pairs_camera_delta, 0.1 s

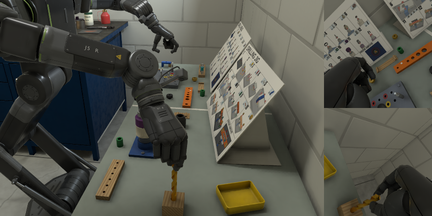R 24 123 604, 5 92 39, 50 32 -80, 0, tips 15 36 124, 16 58 125, 6 44 65, -10 41 58, -21 41 52. L 15 -258 1286, 1 89 46, -99 -6 13, 33, tips 15 -14 108, 16 -80 109, 6 -44 74, -10 -41 66, -22 -40 60. Base. Camera 1334, -1 -89 -46

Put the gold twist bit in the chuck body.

R: position x=+0 y=-30 z=-15 rotation rx=+0.0 ry=-0.1 rz=-0.3 grip=-1 thumb thumb_x=+1 thumb_y=+9 thumb_z=-3 index index_x=+2 index_y=-9 index_z=-3 middle middle_x=+0 middle_y=+0 middle_z=-2 ring ring_x=+0 ring_y=+0 ring_z=-1 little little_x=+0 little_y=+0 little_z=-1 | L: position x=+0 y=+0 z=+0 rotation rx=-0.1 ry=+0.0 rz=+0.0 grip=+1 thumb thumb_x=+0 thumb_y=+0 thumb_z=+0 index index_x=+0 index_y=+0 index_z=+0 middle middle_x=+0 middle_y=+0 middle_z=+0 ring ring_x=+0 ring_y=+0 ring_z=-1 little little_x=+0 little_y=+0 little_z=+0 | base forward=+0 left=+0 turn_left=+0.0
